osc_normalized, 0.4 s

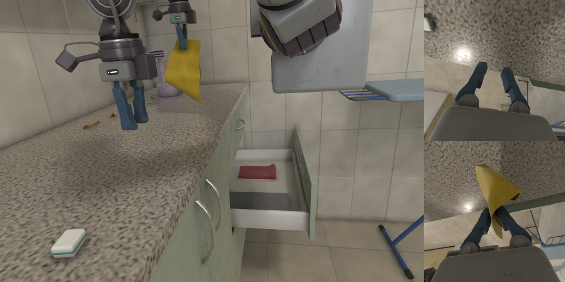R 350 -199 1122, 1 0 -100, 1 -100 0, 3. L 297 269 1015, 0 0 -100, 0 -100 0, 25. Base. Camera 72 664 1115, 23 -92 -33, -97 -21 -9

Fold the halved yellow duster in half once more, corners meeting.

[0.001, -0.197, 0.090, 0.000, 0.000, 0.000, 0.87, 0.000, 0.000, 0.000, 0.000, 0.000, 0.000, 0.30, 0.000, 0.000, 0.000]
